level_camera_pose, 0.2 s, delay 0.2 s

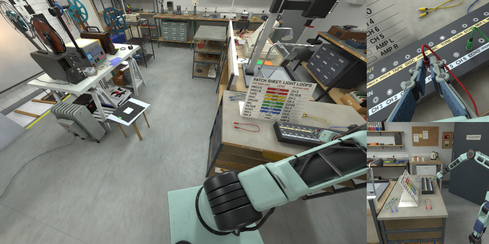R 819 619 430, 38 64 67, 87 0 -49, 10. Base. Camera 1587, 0 76 65, 100 0 0
R705655357538564567587500451010 B500500500

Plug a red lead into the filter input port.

R705658359536563568589500454000
